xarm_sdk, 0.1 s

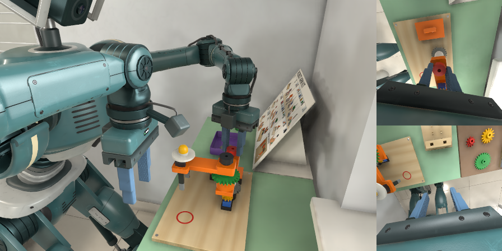R 298 -181 959, 0 -1 -100, 0 -100 1, 52. L 436 107 891, 0 0 -100, 93 -37 0, 31. Base. Camera 483 -530 1253, -23 88 -42, 97 25 0
right.set_servo_cartesian([298.3, -180.8, 959.2, 179.6, 0.2, -0.2])
right.set_gripper_position(405)
left.set_servo_cartesian([436.3, 107.3, 891.4, -179.9, -0.1, 68.3])
left.set_gripper_position(237)
base.move(0.0, 0.0, 0.0)

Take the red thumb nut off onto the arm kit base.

right.set_servo_cartesian([298.7, -180.9, 959.5, 179.7, 0.2, -0.2])
left.set_servo_cartesian([436.5, 106.3, 894.5, -180.1, -0.2, 70.7])
left.set_gripper_position(172)
base.move(-0.1, 0.0, 0.0)
